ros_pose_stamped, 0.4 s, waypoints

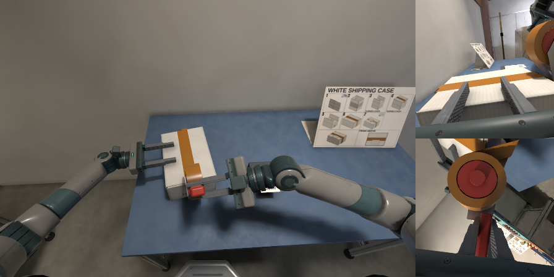R 355 45 1040, -3 94 -33, -86 -19 -46, 22. L 579 148 917, 22 -98 -2, -98 -22 0, 70. Base. Head 0 50. Camera 129 0 1544, 64 0 -77, 0 -100 0
right_pose: {position: {x: 0.3552, y: 0.0446, z: 1.0399}, orientation: {x: -0.712, y: 0.400, z: 0.300, w: 0.493}}
right_gripper: {position: 0.0219}
left_pose: {position: {x: 0.5791, y: 0.1481, z: 0.9166}, orientation: {x: 0.558, y: -0.447, z: 0.545, w: 0.438}}
left_gripper: {position: 0.0700}
base: {forward: 0.0000, left: 0.0000, turn_left: 0.000}
head: {pan: -0.001, tilt: 0.874}

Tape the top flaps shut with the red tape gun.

right_pose: {position: {x: 0.3821, y: 0.0165, z: 1.1025}, orientation: {x: -0.695, y: 0.435, z: 0.343, w: 0.459}}
right_gripper: {position: 0.0000}
left_pose: {position: {x: 0.5792, y: 0.1485, z: 0.9086}, orientation: {x: 0.561, y: -0.448, z: 0.542, w: 0.436}}
base: {forward: -0.0001, left: 0.0001, turn_left: 0.000}
